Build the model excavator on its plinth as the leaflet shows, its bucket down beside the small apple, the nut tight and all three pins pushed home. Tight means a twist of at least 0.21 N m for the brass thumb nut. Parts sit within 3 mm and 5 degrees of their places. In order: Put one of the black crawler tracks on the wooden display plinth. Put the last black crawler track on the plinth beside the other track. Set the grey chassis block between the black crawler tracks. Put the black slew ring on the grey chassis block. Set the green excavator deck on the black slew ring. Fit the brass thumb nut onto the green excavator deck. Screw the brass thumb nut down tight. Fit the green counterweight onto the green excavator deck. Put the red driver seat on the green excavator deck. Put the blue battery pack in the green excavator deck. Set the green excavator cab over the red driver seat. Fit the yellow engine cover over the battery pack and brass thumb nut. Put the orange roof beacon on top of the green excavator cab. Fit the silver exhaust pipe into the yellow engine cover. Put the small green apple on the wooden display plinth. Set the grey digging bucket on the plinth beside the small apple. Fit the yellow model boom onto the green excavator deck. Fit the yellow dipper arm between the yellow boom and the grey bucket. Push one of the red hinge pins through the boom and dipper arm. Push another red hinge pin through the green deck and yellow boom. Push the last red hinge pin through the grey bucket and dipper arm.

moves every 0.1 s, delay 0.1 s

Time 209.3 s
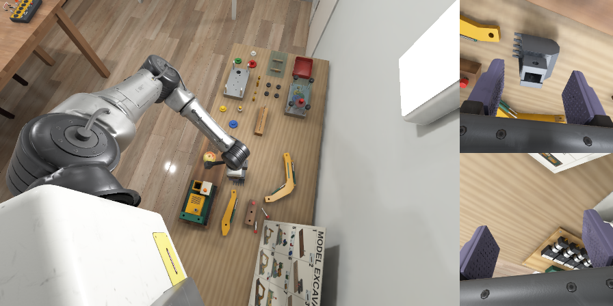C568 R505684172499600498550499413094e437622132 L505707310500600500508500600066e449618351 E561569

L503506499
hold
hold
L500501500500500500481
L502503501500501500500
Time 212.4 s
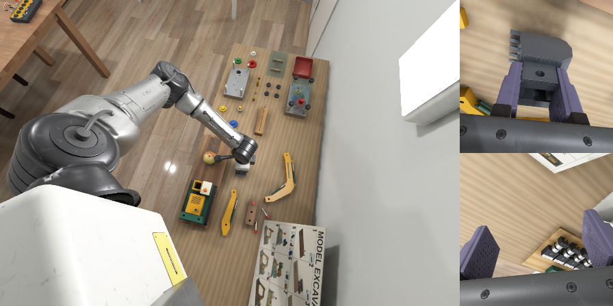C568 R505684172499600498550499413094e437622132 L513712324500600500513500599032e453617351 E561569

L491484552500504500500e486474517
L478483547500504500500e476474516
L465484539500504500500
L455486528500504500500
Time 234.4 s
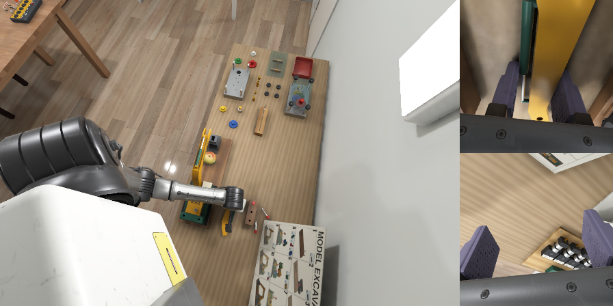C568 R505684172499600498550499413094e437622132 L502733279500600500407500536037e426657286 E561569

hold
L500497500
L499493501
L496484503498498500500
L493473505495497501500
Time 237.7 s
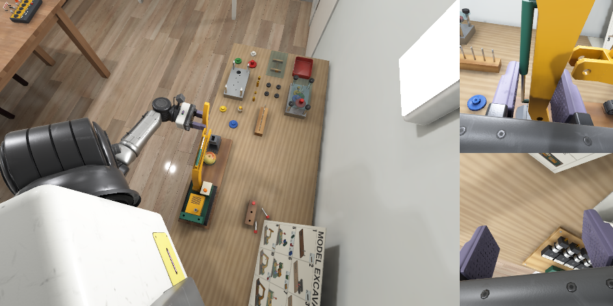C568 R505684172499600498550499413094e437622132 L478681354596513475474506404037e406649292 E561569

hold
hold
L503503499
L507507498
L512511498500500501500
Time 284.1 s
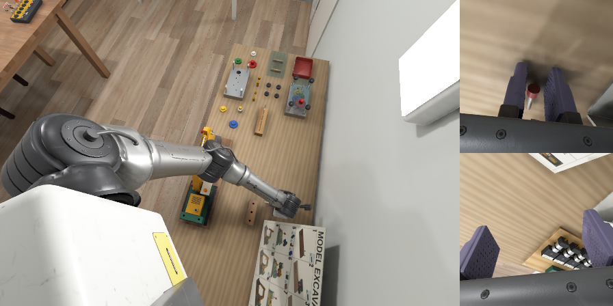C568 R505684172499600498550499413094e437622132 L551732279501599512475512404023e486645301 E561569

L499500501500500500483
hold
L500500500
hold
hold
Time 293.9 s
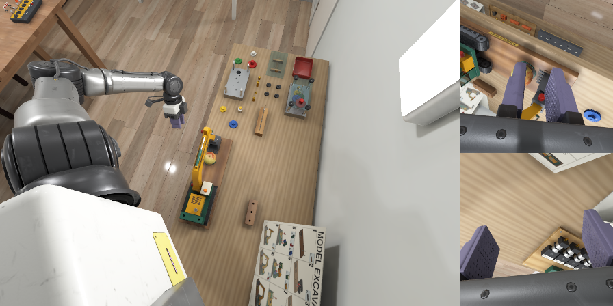C568 R505684172499600498550499413094e437622132 L445694358501589454523545587024e391606340 E561569

hold
hold
hold
hold
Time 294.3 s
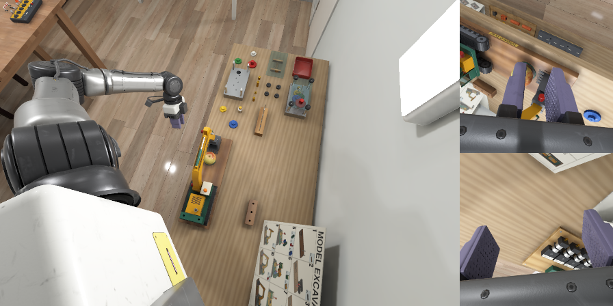C568 R505684172499600498550499413094e437622132 L445694358501589454523545587024e391606340 E561569

hold
hold
hold
hold
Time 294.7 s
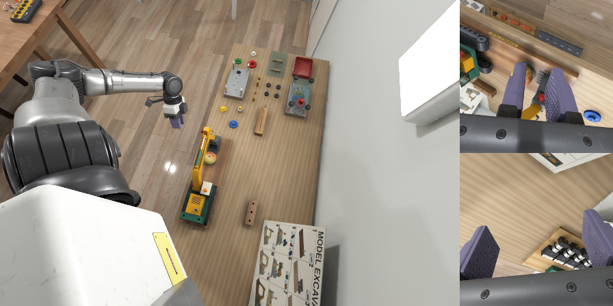C568 R505684172499600498550499413094e437622132 L445694358501589454522545587024e391606340 E561569

done
